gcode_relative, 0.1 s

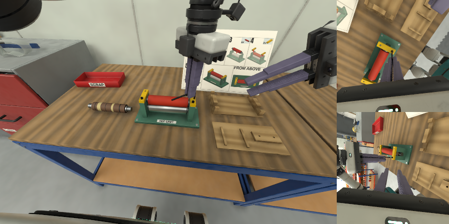R 441 -197 203, 0 82 -57, 0 -57 -82, 30. L 455 -33 159, 0 0 -100, -81 -58 0, 4. Base. Head 6 46. Camera 150 8 376, 69 7 -72, 10 -100 0

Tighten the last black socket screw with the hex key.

T2 G91 G1 X0.0 Y0.0 Z-0.7 A0.0 B0.0 C0.0 S0.0
